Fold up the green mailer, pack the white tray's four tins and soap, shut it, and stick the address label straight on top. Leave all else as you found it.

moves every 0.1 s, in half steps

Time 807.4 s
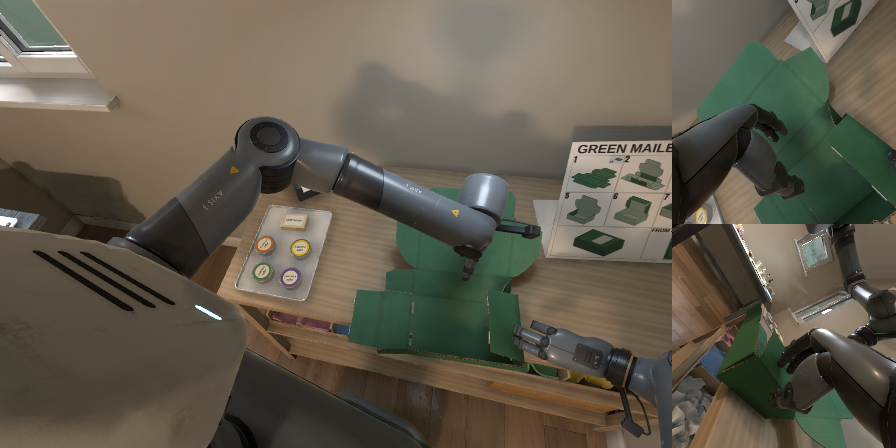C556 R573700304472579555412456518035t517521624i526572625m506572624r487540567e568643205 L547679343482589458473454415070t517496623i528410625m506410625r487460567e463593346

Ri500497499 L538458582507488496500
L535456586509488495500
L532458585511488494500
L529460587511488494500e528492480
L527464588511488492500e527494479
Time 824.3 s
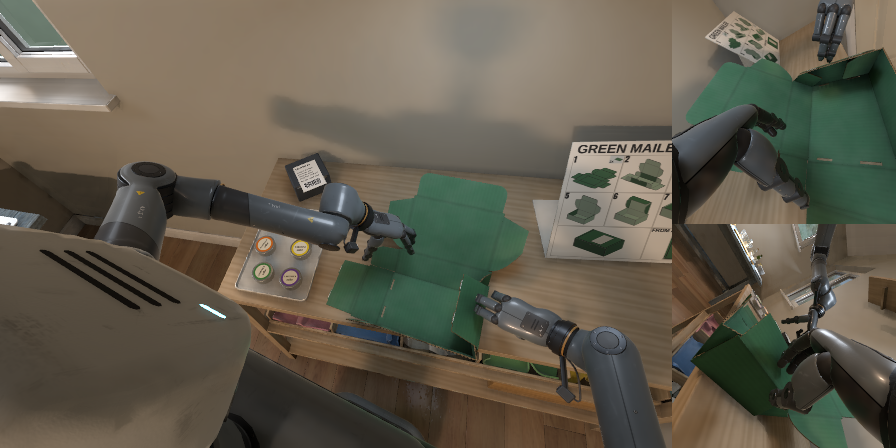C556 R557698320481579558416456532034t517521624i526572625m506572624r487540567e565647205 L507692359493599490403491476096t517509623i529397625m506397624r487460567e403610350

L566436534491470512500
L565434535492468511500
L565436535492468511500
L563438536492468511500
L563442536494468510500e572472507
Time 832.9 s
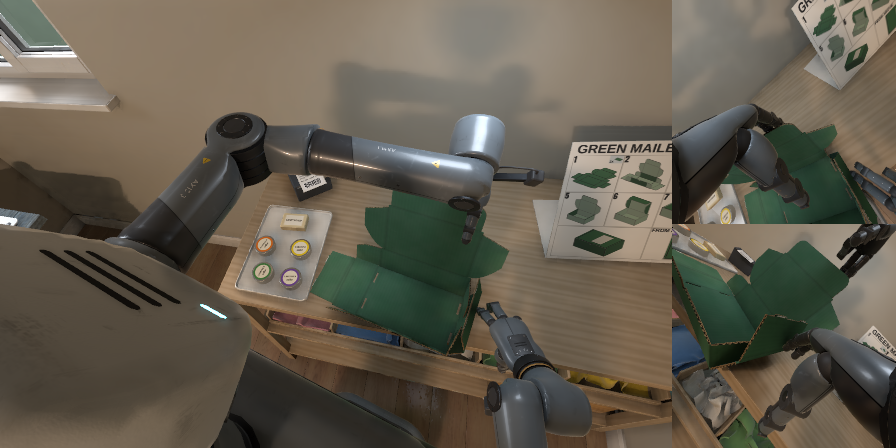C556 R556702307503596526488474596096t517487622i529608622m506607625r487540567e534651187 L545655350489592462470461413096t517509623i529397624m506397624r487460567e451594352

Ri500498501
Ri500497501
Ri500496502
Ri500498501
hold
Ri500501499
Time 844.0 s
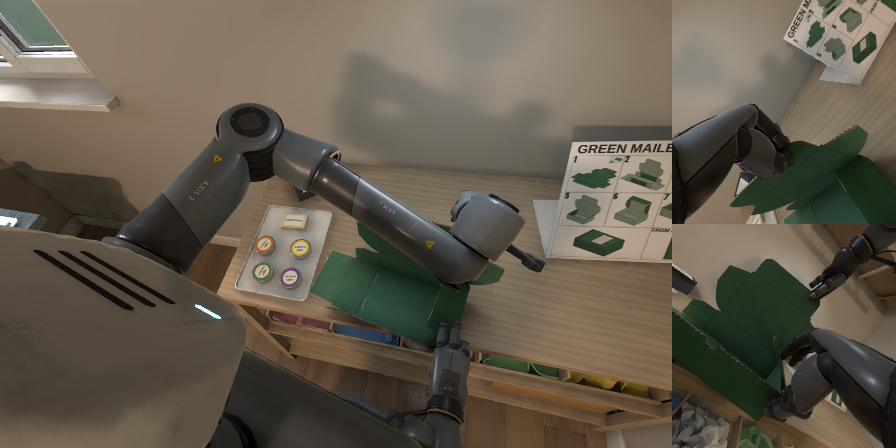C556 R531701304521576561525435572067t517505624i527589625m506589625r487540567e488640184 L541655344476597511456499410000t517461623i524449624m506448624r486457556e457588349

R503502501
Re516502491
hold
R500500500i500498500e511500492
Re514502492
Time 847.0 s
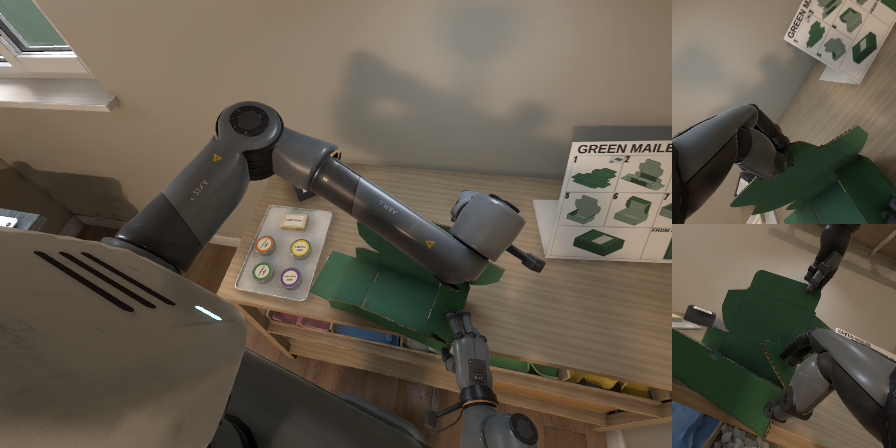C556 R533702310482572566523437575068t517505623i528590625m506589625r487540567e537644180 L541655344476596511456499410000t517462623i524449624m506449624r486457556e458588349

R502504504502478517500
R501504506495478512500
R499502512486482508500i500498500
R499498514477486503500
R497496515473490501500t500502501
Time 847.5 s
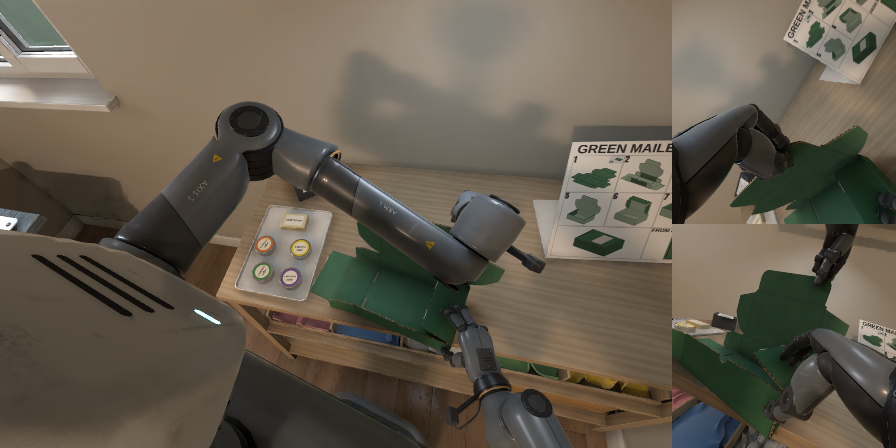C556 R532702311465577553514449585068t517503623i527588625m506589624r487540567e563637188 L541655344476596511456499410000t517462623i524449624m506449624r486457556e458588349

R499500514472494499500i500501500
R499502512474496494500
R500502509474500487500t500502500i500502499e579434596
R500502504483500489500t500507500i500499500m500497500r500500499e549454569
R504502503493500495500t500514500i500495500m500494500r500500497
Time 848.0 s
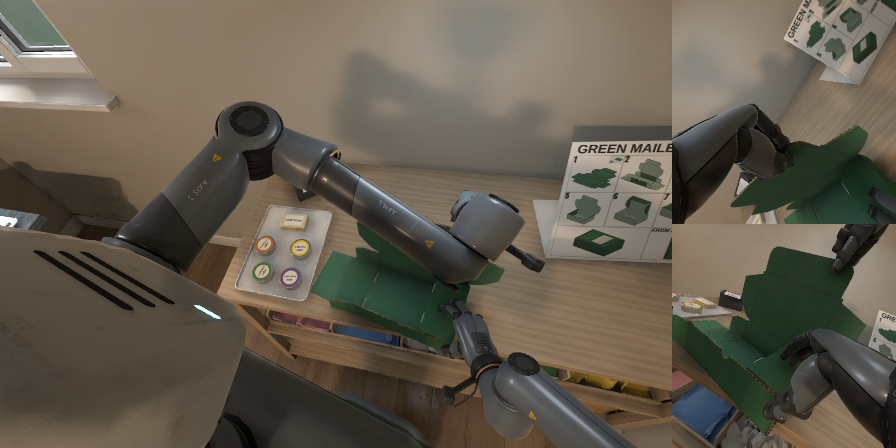C556 R532703312471588537511465593069t517503624i527588625m506589624r487540566e587620211 L540655344476597511456499410000t517462623i524449624m506449624r486457556e458588349

Rt500517500i499493500m500492499
Rt500513500i500496500m500493499r500500497
Ri500497500m500493500r500500497
Ri500498500m500493500r500500497 Lt508464480i498523487m500516490
R498506496502494492500t500505500i500499500m500494500r500500497
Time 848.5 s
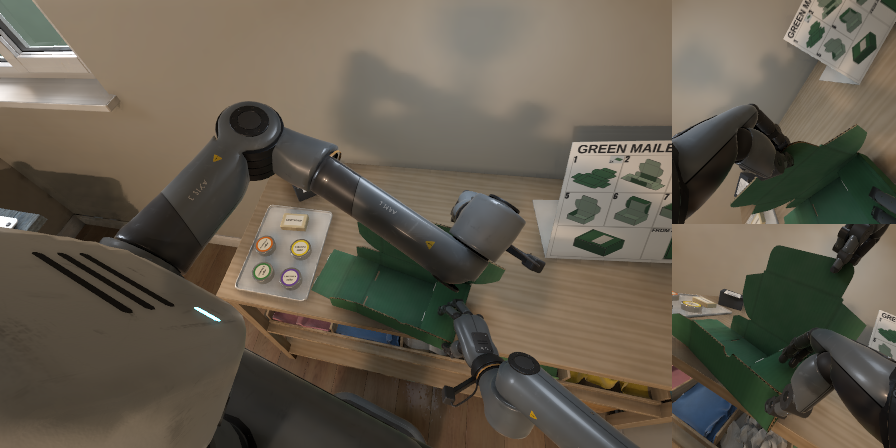C556 R532703312471588537510465593058t517509624i527581625m506586624r487540561e587620211 L541655344476597511456499410000t517462623i524449624m506449624r486457556e458588349

R498512488509486484500t500503500i500501500m500496500r500500497e496504493
R498516483514484479500m500496500r500501498e491508484
R498518483514482479500i500500499r500501500e485514476
R500516487514482479500r500501502
R501516490514482476500t499499500r500500503
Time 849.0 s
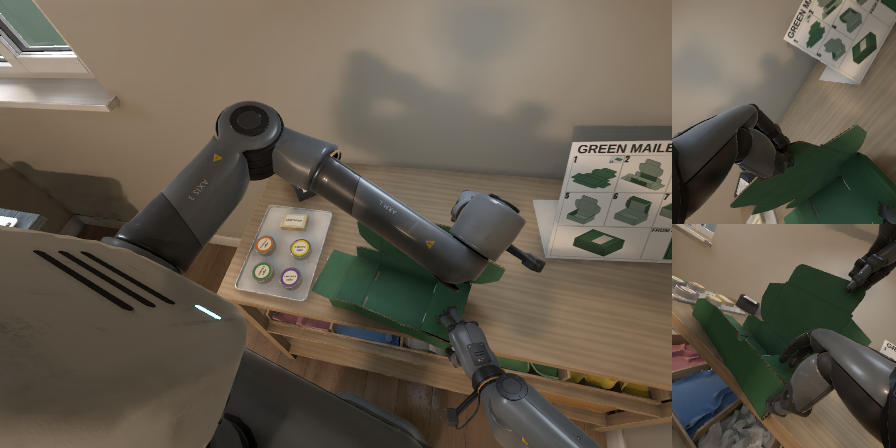C556 R533706309482587545487452587056t518512624i527581624m506586625r487541560e584622206 L541655344476597511456499410000t517462623i524449624m506449624r486457556e458588349

R503514494515484478500i500501501r500500503
R504512495515484478500r500499503
R505512497517484477500
R508514498517486477500e457536462
R509514500515486478500r500500501e475522484
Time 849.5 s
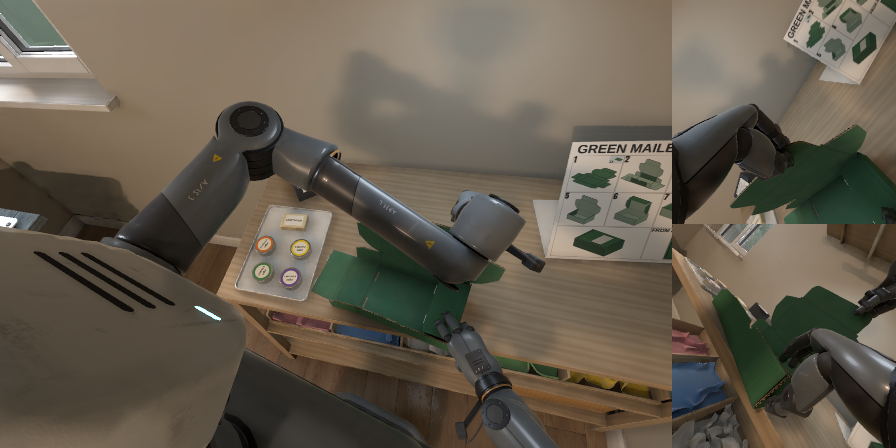C556 R534708309492582557464444575058t517510624i527583625m506585625r487540564e576629197 L541655344476597511456499410000t517462623i524449624m506449624r486457556e458588349

R508510502515484478500t500495500i500505500m500503500r500500503e503504510
R507508505514480479500t500494500i501507500m500505500e521492525
R507506505511480478500i501506499m500506500e525488530
R508504507508478477500i500503499m500503500e524484528
R509502509504476478500m500499500e524482528
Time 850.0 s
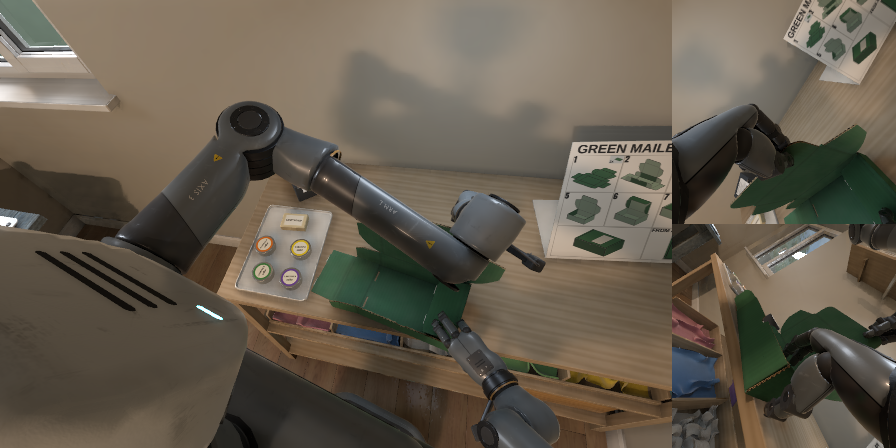C556 R537709310496577564439447559070t517505624i528592624m506590625r487540567e580627203 L541655344476597511456499410000t517462623i524449624m506449624r486457556e458588349

R509500509497476479500i500499500m500499500e525478530
R510498510493476479500e526476531
R511498512491476480500i500497501e526472536
R509498513490478481500i500496501e526470540
R509496513486478483500e529462546
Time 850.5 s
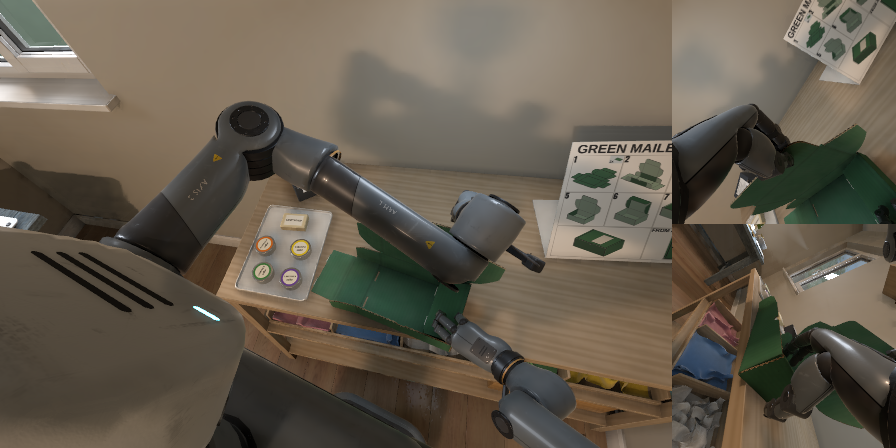C556 R539709312497581558419464546070t517504624i528592624m506589625r487540567e587620212 L541655344476597511456499410000t517462623i524449624m506449624r486457556e458588349

R511494512483478482500i499494501
R510498510488486486500
Ri499493501
hold
Ri499493500
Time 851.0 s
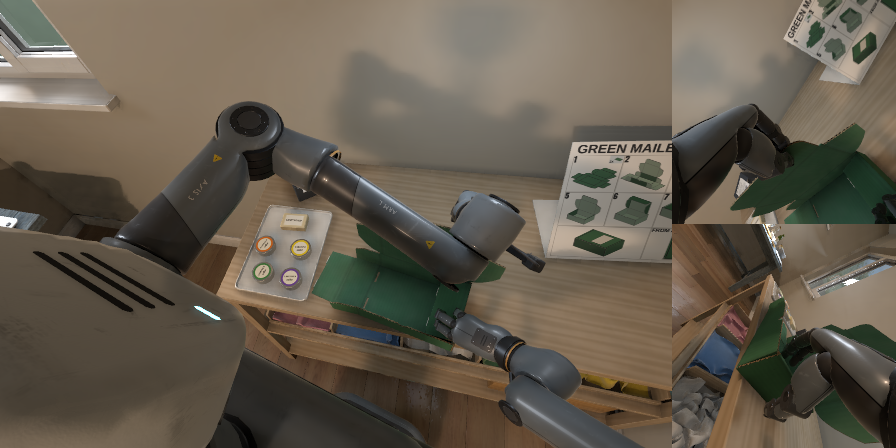C556 R541708313499585553413474541069t517504624i528590625m506589625r487540567e591614220 L541655344476597511456499410000t517462623i524449624m506449624r486457556e458588349

hold
R502504504498496496500t500503500i500500499m500495500 L501504502
R499504512496490488500t500508500i500502500m500489500 L501504506i498524487m500515492
R496506518492490481500t500510499i500502500m500489500 L502504508
R493508517489494479500t500509500m500495500 L504504507
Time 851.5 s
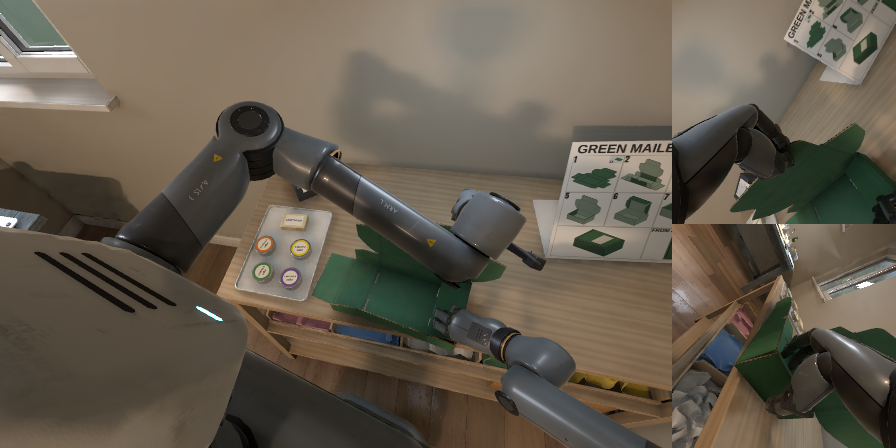C556 R540708316504587549408484536057t517513624i528591624m506580625r487540567e591615222 L541655345476597510456499410000t517462623i524449624m506449624r486457556e458588349

R497508511489500479500t500499500i500495501m500499500 L503506505
R500506504487508480500t500499500i500494500m500499499r500500499 L502506504
R503506501487512480500r500500498
R504504503488514482500t500504500i499494500m500496500r500500498
R505504504488514482500i499494500m500495500r500500498
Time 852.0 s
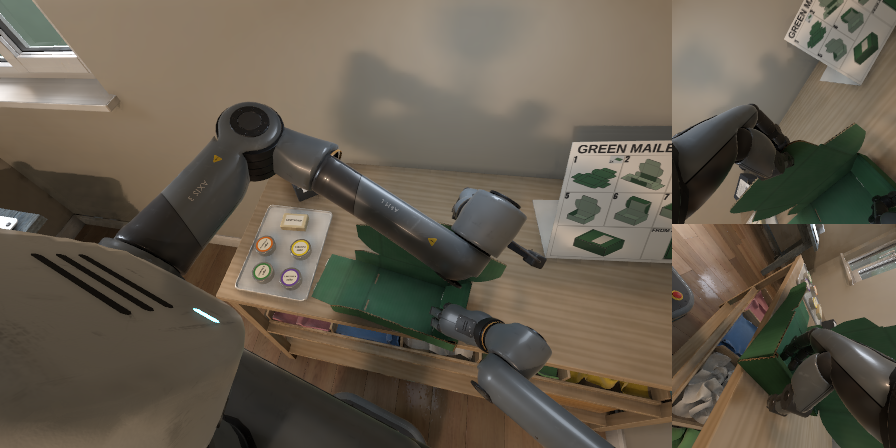C556 R541710316524590538410505544052t517514624i527586625m506579624r487540565e585627217 L541655345476597510456499410000t517462623i524449624m506449624r486457556e458588349

R504504503487512480500t500504500
R502504504487512480500i500496500
R502502504487512480500
R502502504490510482500
hold
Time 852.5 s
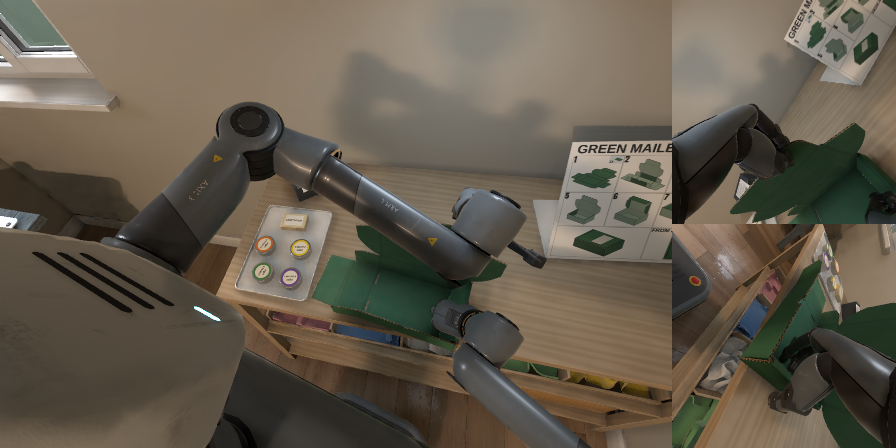C556 R541710317542587526417525551045t517517624i527581625m506577624r487540564e581635219 L541655345476597510456499410000t517462623i524449624m506450624r486457556e458588349

hold
Rr500500499
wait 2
R504502500500498500500
R507502501500496500500
R509500500500494500500r500500501
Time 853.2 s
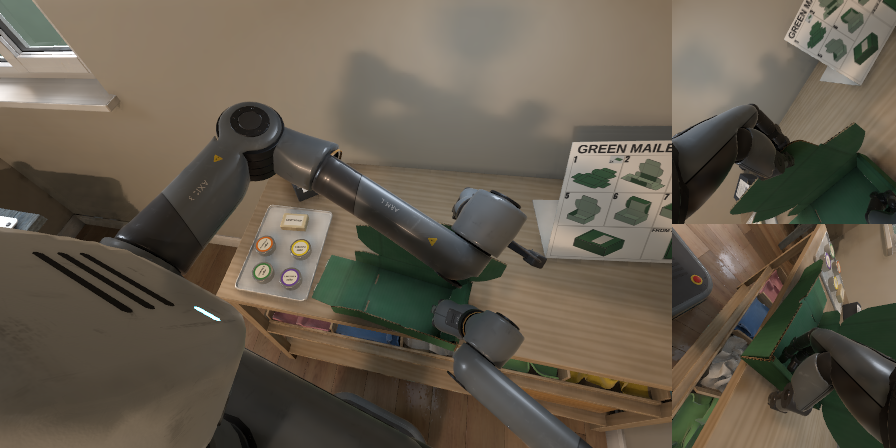C556 R542710317542587527417525549045t517517624i527581625m506577624r487540563e581635219 L542655345476597510456499410000t517462623i524449624m506450624r486457556e458588349

R509500500
hold
R503502501500498500500
Lt506464480i498525485m500514491
hold
hold
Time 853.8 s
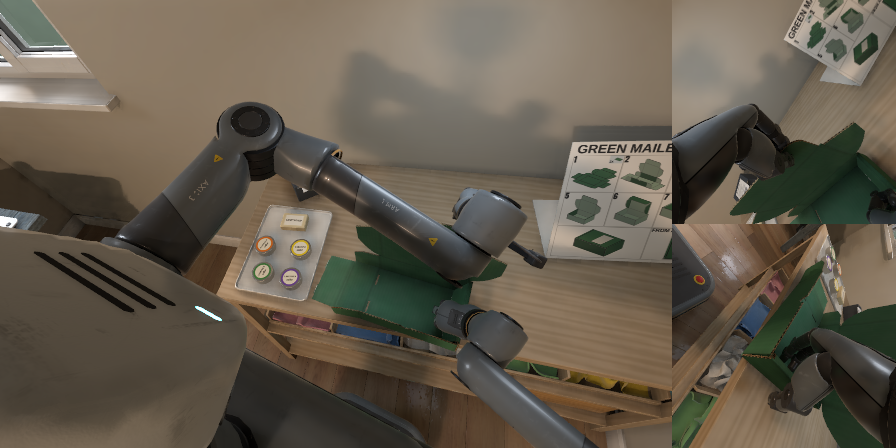C556 R543710317541587527416525548046t517517624i527582625m506577624r487540564e582634219 L542655345476597510456499410000t517462623i524449624m506450624r486457556e458588349

hold
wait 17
R498500501
R495500503
R493502504
R495502503
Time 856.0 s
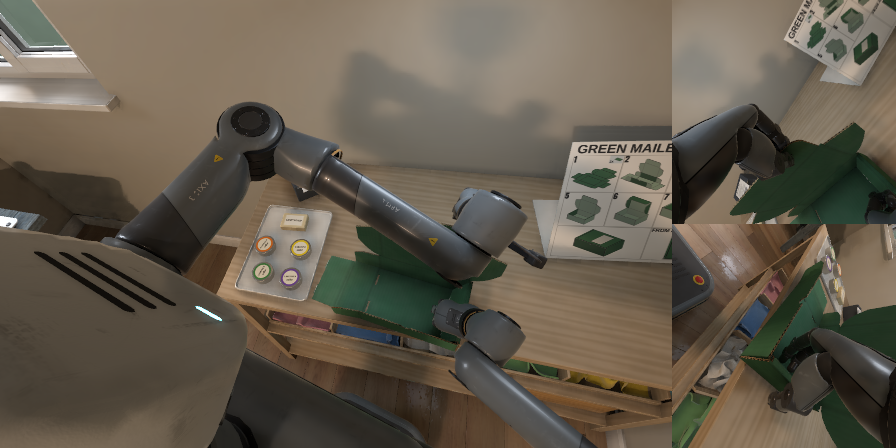C556 R542710317541587527416525548045t517517624i527581625m506576624r487540564e581634220 L542655345476597510456499410000t517462623i524449624m506450624r486457556e458588349

hold
hold
Lt505464480m500513492
R503502501
R504502500
R506500499
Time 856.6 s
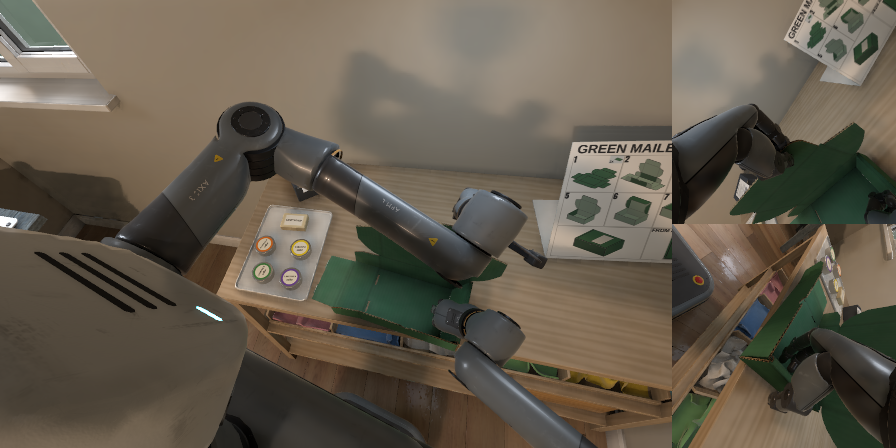C556 R542710317541587528416525547045t517517624i527581625m506576624r487540564e581634220 L542655345476597510456499410000t517462623i524449624m506450624r486457556e458588349

hold
R504500500m500498500
hold
hold
hold
R503502501
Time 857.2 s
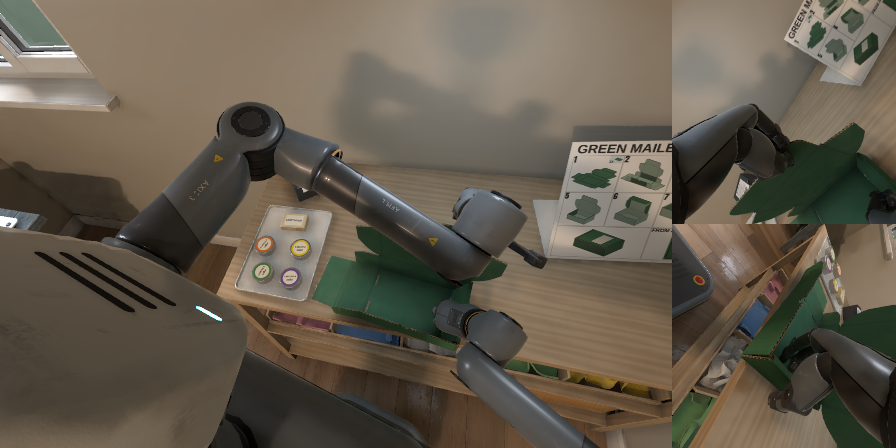C556 R543710317541587528415525547045t517517624i527581625m506577624r487540564e582634220 L542655345476597510456499410000t517462623i524449624m506450624r486457556e458588349

hold
hold
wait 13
R502500499
R504500498
hold
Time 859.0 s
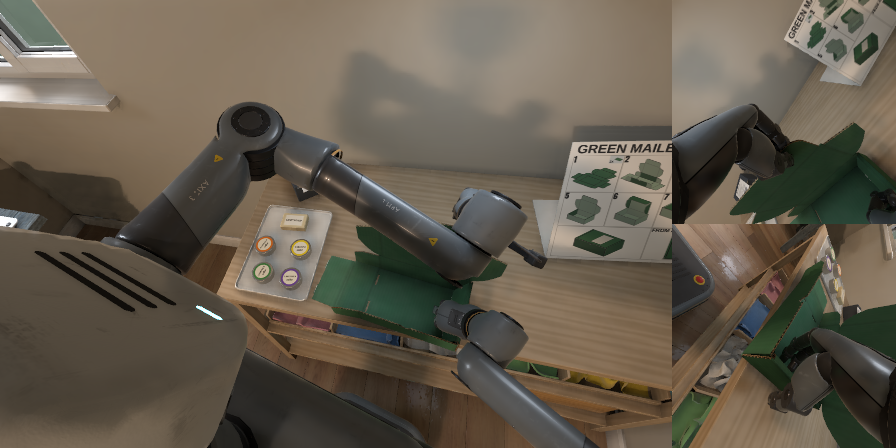C556 R543710317541587528416525547046t517517624i527581625m506577625r487540564e582633219 L542655345476597510456499410000t517462623i524449624m506450624r486457556e458588349

R504502500
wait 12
Li498526485m500513493
hold
hold
hold
hold
hold
Rt502510500i499488500m500501500
Rt503518500i499492502m500492500
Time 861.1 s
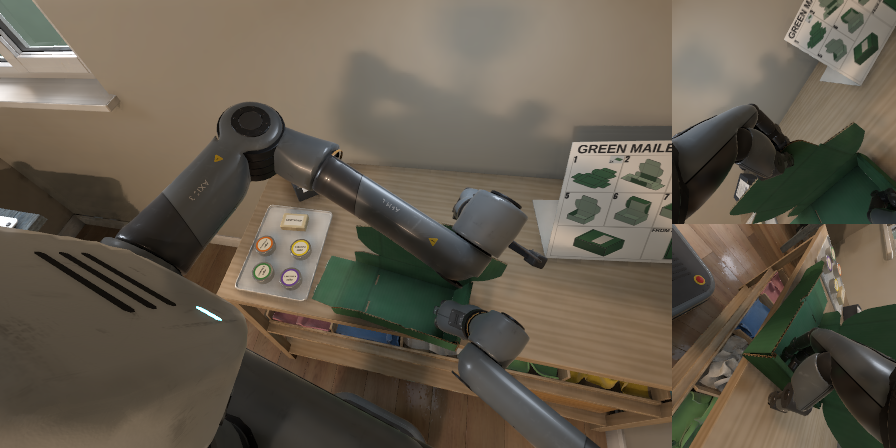C556 R543710317541587528416525547043t517519624i527580625m506577625r487540564e582633219 L542655345476597510456499410000t517462623i524449624m506450624r486457556e458588349

Ri498483497m500491501
Ri498483497
R502500499m500495501
Rm500495500
Rt501504499i499491498m500494500
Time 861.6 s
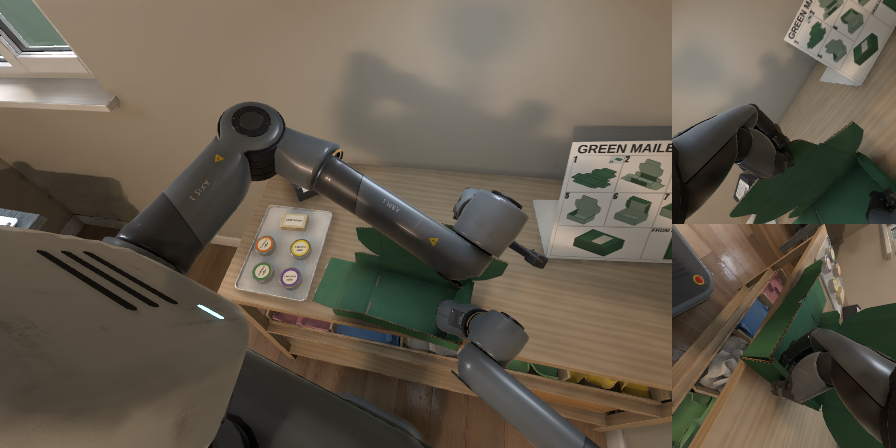C556 R543710317541587528415524547020t520533624i526569625m506569627r487540564e582633219 L542655345476597510456499410000t517462623i524449624m506450624r486457556e458588349

Rt502508498
Rt502511497m500494499
Rt502514496
Rt503516495i499493499
hold
Rt498506498i500496499m500490496r500500503
Rt499521492i499488497m500482493r500500501
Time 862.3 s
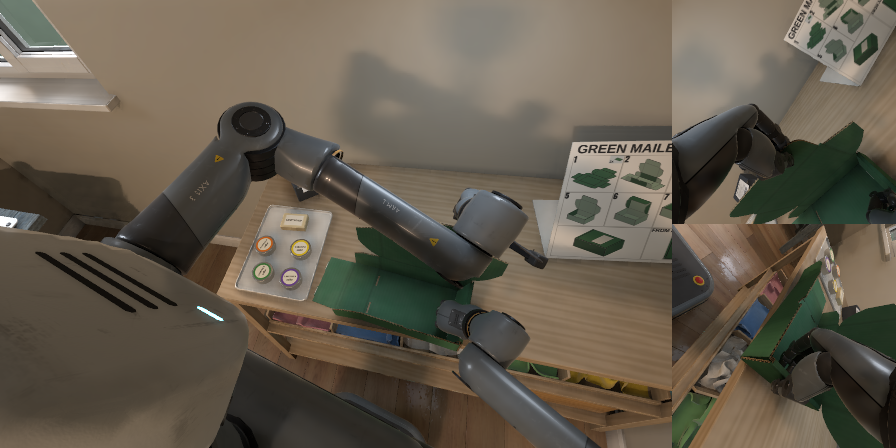C556 R543710317540587528415524547019t519534624i526570625m506569627r487540565e582633219 L542655345476597510456499410000t517462623i524449624m506450624r486457556e458588349

R503500501t502535482i498480493m500475488r500500498
R504498498t504540478i498478493m500473487
R504496498r500500497
R501496502t505535480r500500497
Rt505531482 L496504502
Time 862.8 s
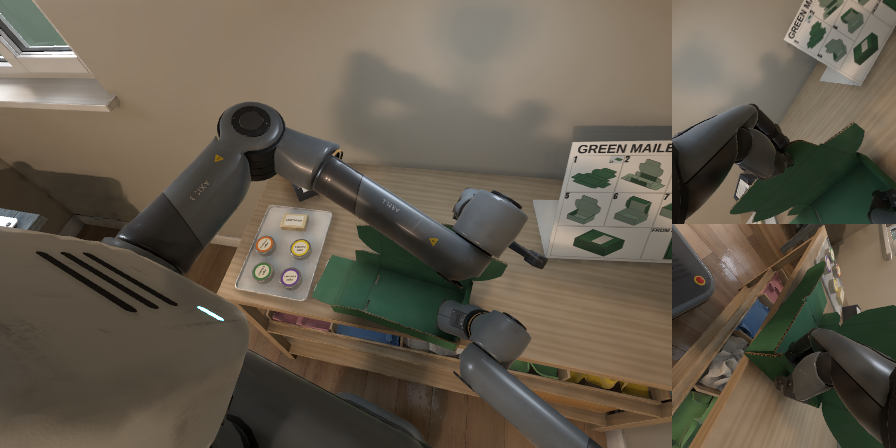C556 R544709316541587528415525547005t518542622i525563623m506563625r487540561e582633219 L542655345476597511456499410000t517462623i524449624m506449624r486457556e458588349

R501498502r500500497
hold
hold
R502500499r500501498
hold
hold
Rt506531482r500501499
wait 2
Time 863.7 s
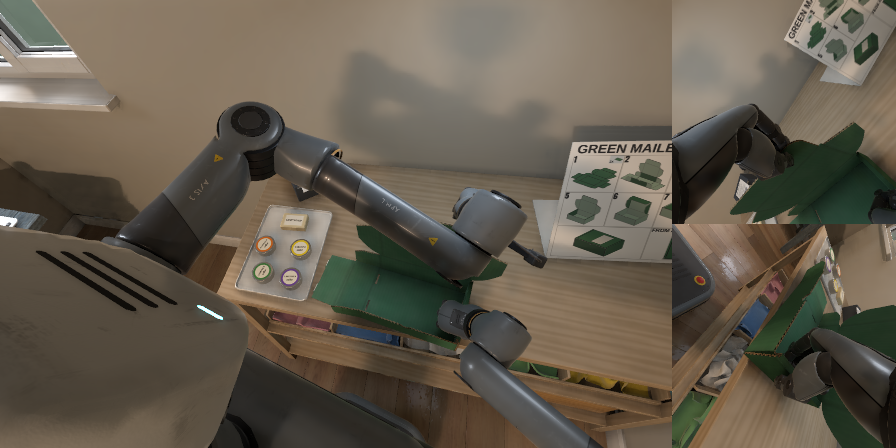C556 R544709316541587528415525547005t518542622i525563623m506563625r487542557e582632219 L542655345476597510456499410000t517462623i524449624m506449624r486457556e458588349

R501502502t505526487i499488496m500483492r500501499
R501506502t504519491i499491497m500486494 Lt505465481i498527484
R500510500t503513495i500495499m500489496
R500512500t502510496i500496499m500491497
R501516497t502508497i500498499m500493497
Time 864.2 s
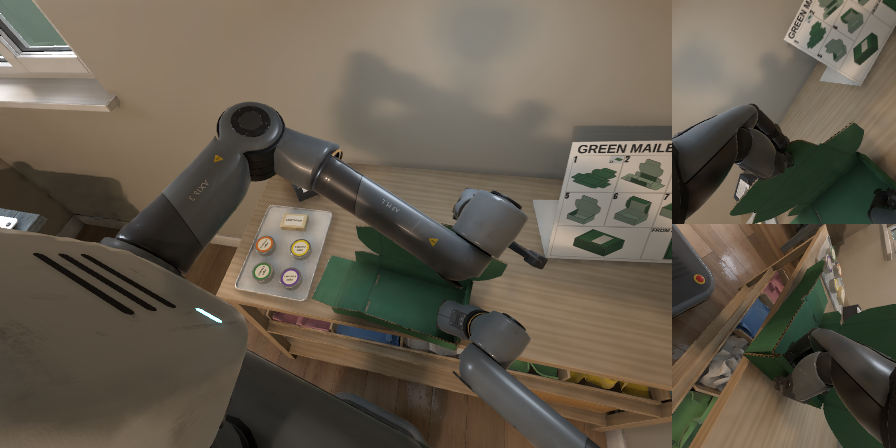C556 R544711317541587528415525547006t519540622i525563623m506563625r486543556e582633219 L542655345476597511456499410000t517462623i524449624m506450624r486457556e458588349

R501520497t502507498m500494498
R502524499t502506498i500500501m500495498
R503524496t502506498i500501501m500497500r500500501
Rm500498500
Rt502506498
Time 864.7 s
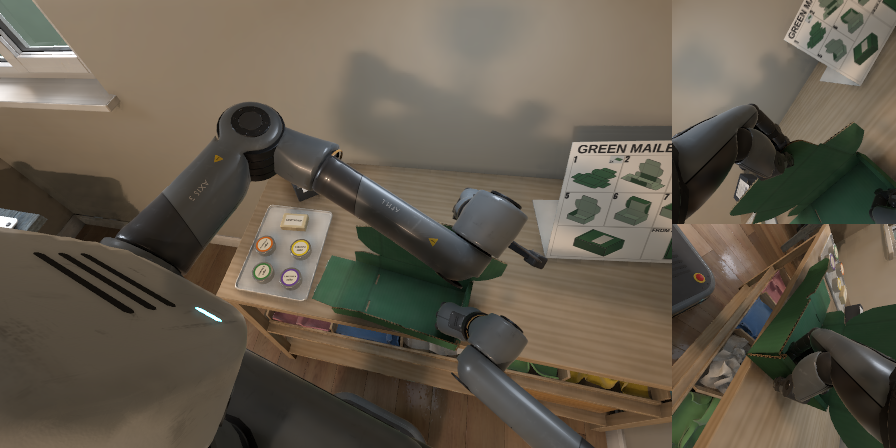C556 R544713317541587528415525547008t519539623i525563624m506562624r486543557e581635219 L542655345476597510456499410000t517462623i524449624m506450624r486457556e458588349

Rt502505499
hold
Rt502508497i500498499m500496499
Rt503521491i499492497m500490497r500499502
Rt505533482i499485494m500484493r500499501
R501508497t506534480i499484494m500482492
R501510497t506534480r500501499
Rm500482492
R503512496
hold
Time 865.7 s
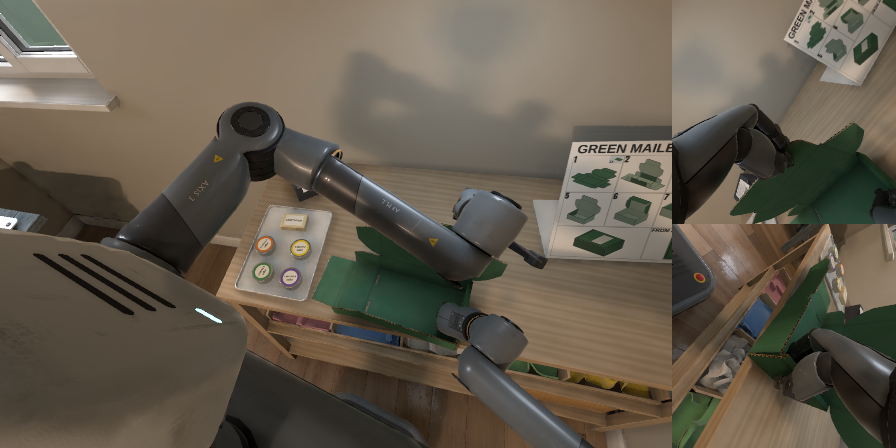C556 R544714317541587529415524547004t519541622i525561623m506562624r486543557e581635219 L542655345476597511456499410000t517462623i524449624m506450624r486457556e458588349

hold
R501512497496502500500 L496502502t502481493i499514493m500506497
L496502500t500499500i500501500m500501500
L496500500t500501500i500499500m500499500
L496496500t500501500i500498500m500498500
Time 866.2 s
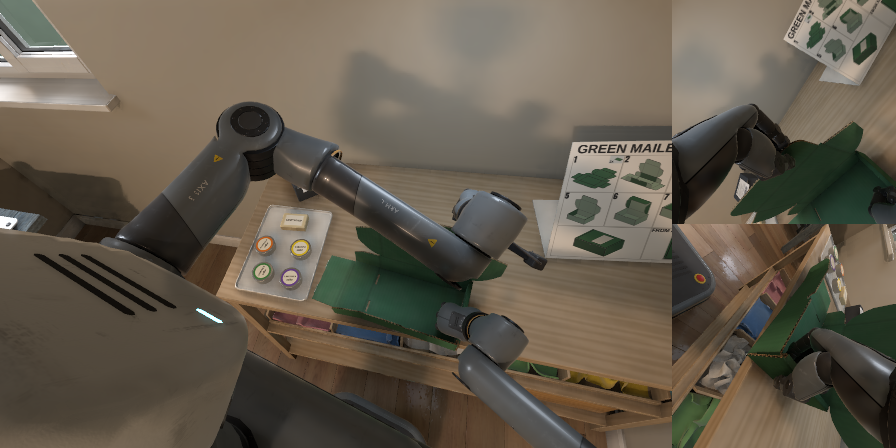C556 R544714317540587529415524547004t519541622i525561623m506562624r486543557e581635220 L541655344476597510456499410000t517464624i524447625m506448625r486457556e458588349

L498492501t500501499i500498499m500498499
L499482503t500502499i500498499m500498499
R503508496 L497456506t500508500i501490500m500490500r500502504
R503504496 L489432513499500498500t500512500i501485500m500485500r500503506
R501502497 L467434527495496491500t500512501i501485501m500484501r500502507e445466521
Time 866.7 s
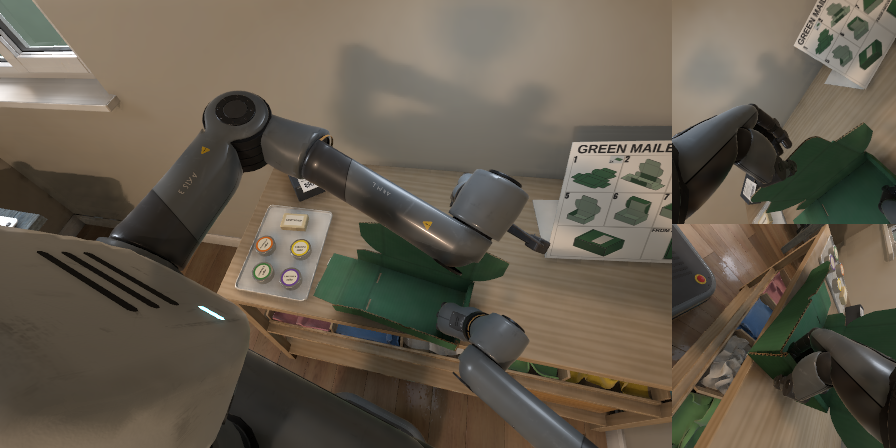C556 R544713317540587528415524547004t519541622i525562623m506562624r486543557e581634220 L539644346478597510457499410023t517474623i525434624m506435624r487459561e455584350

R503500496 L446452538490490485500t500507500r500501506
R518498490499498498500 L431470544486488483500r500500504
R535500481499492498500m500483493 L422484545483492482500i500499500
R542500477500490500500i499483493 L420494541485496485500r500500501e381502515
R542500477500490500500 L420502537490498490500r500500501e390498503
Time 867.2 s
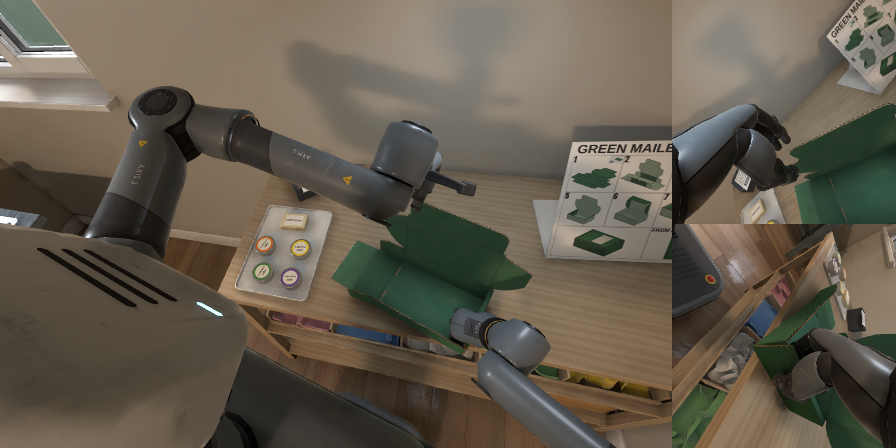C556 R551713313539587530412524542003t521542622i525563623m506559624r486543557e585628217 L519638357493600496462494408034t517478623i526428625m506428625r487460566e427582356

R545500478500490500500m500486494 L421508534493498492500e397500494
R544500476499490498500 L425512529493498495500
R542502477499490498500 L451508520
R543502479500490500500
R545502478498490501500
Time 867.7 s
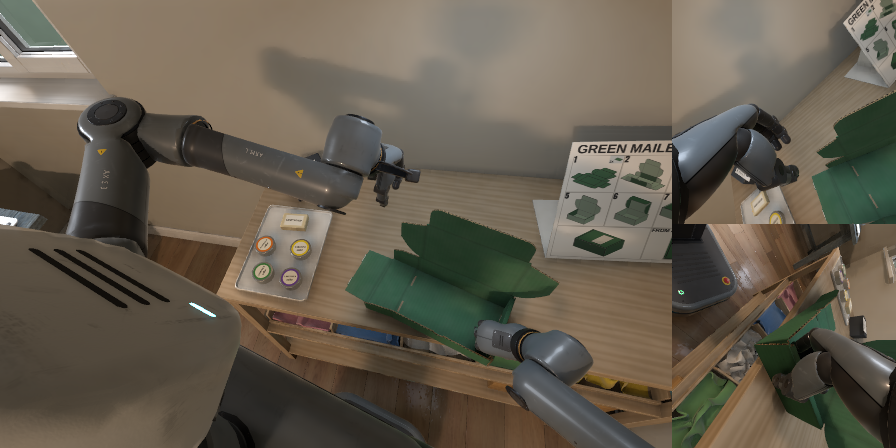C556 R563713307536587534409524533003t522542622i525564623m506559624r486543557e590615216 L506640362497600492463491407034t517479623i526428625m506428625r487460567e408582354

R543500479497490499500
R526500486499494498500 L502500499500500500500
R509502495t502532481i498481492m500487494 L498500501
R499510498
R499516498
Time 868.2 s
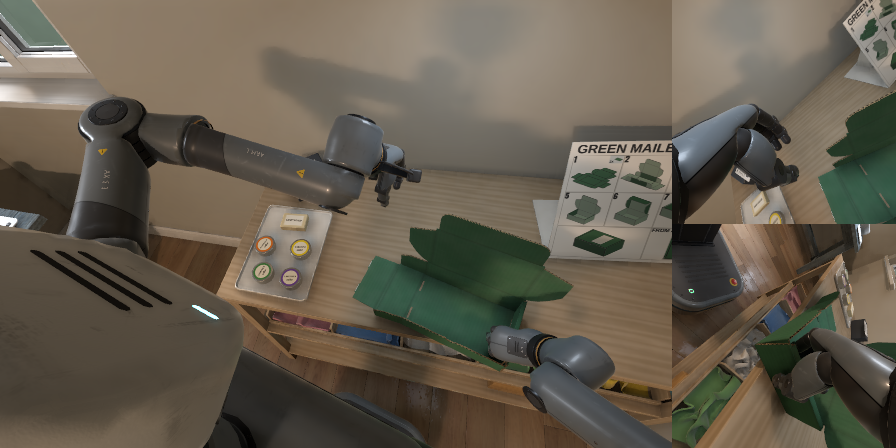C556 R567713305535587536408525530002t522542622i525563623m506558624r486543557e592610217 L507640362497600492463491407034t517479623i526428625m506428625r487460567e408582354

R500516500
R502516499
Rt501533480i499484494m500484490
hold
R500516500
hold
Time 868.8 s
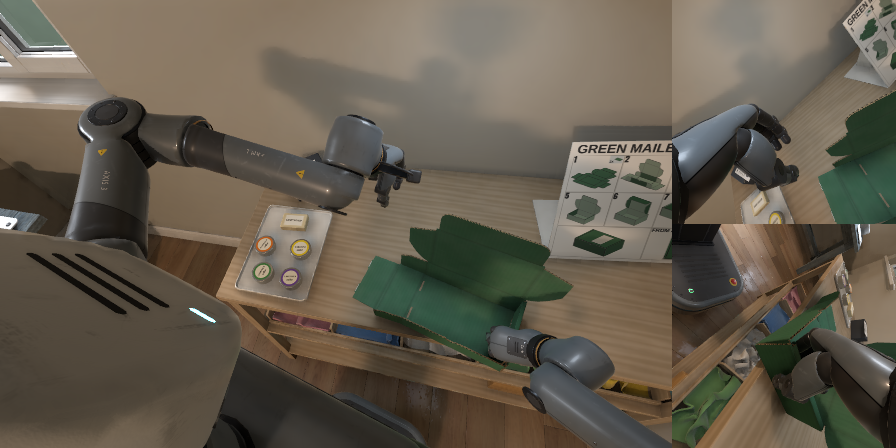C556 R567714305535587536408525530002t521542622i525563623m506558624r486543557e592610217 L507640361497600492463491407034t517479623i526428625m506428625r487460567e408582354

L504502503
L506502506
hold
hold
hold
R502510499 L504502503
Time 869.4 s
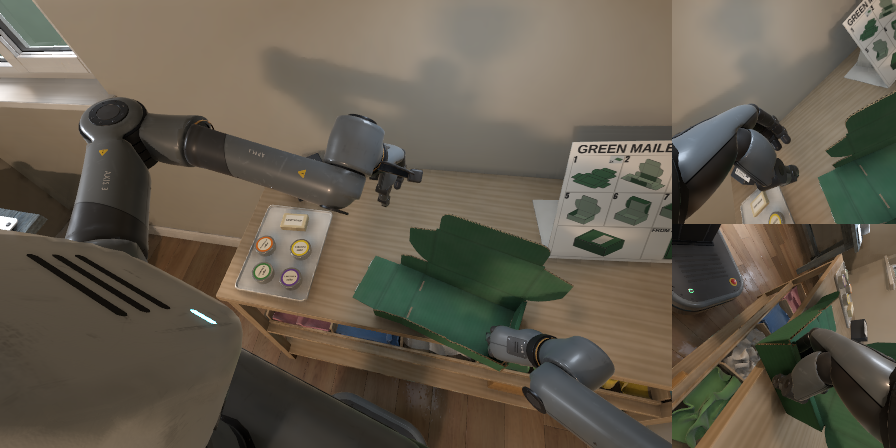C556 R567714305535587536408525530003t521542622i525563623m506558624r486543557e592610217 L507640362497600492463491407034t517479623i526428625m506428625r487460567e408582354

R502504499
R502498499
R500494500
R500490500
R500490500
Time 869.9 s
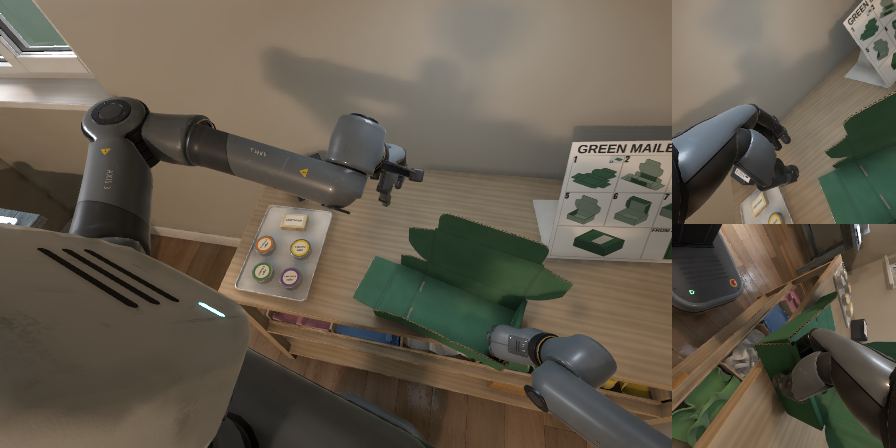C556 R568712305535587535408525530003t521542621i525563623m506558624r486543557e592609217 L507640362497600492463491407034t517479623i526428625m506428625r487460567e408582354

R500494500500496500500
R498498501500494500500
hold
Rt501532482
hold
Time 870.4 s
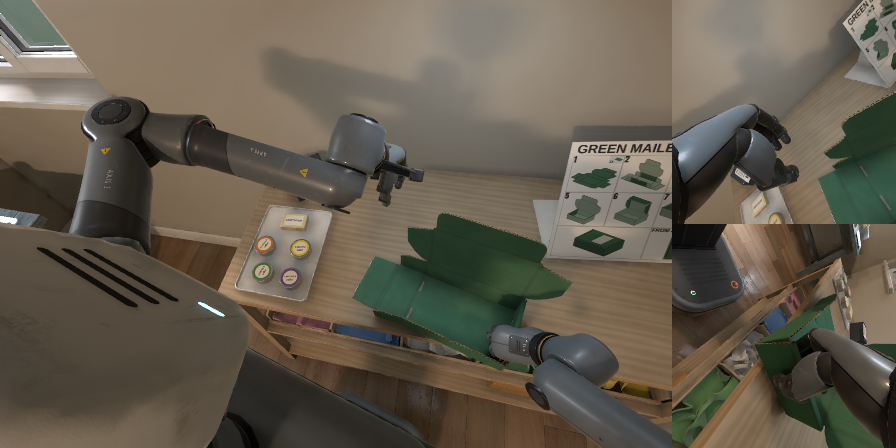C556 R567712305533587536407524528002t521542621i525564623m506558624r486543557e592607217 L507640362497600492463491407034t517479623i526428625m506428625r487460567e408582354

hold
hold
R500504500 L506542503495506498500
R500506500 L513584507488510495500
R500508500 L512600509485512494500e499546503
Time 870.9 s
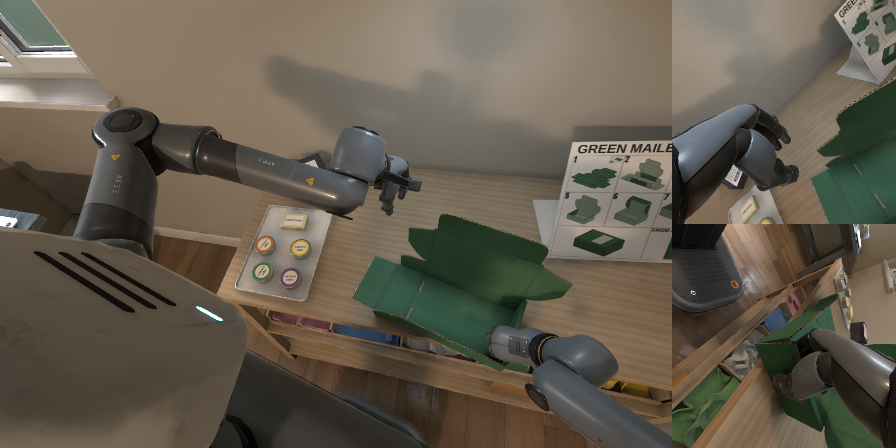C556 R568712304533587536407524528002t521542622i525564623m506558624r486543557e592608217 L509652363498599486458487410034t517479623i526428625m506428625r487460567e409587354

R501508502 L512600509487514493500e503544501
R500506500 L513600507487512493500e502548499
L514598504486512492500e508552498
L513598507488512491500e507552496
L513600507489510492500e513554495
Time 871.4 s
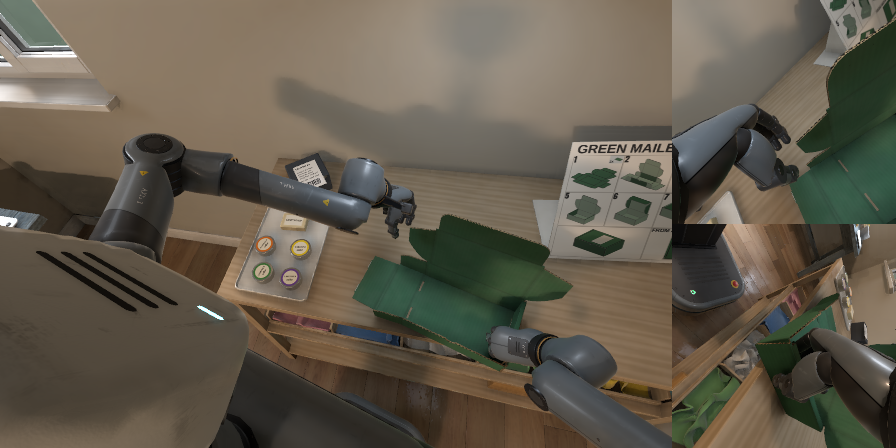C556 R568713305533587536407524528003t521542622i525564623m506558624r486543557e592609217 L513679364502597474447479418034t517479623i526428625m506428625r487460567e410600354

L513602507489510492500e517554493
L513600507491510491500e516550491
L509600504493508492500
L502596499494504494500
L490574485497498495500
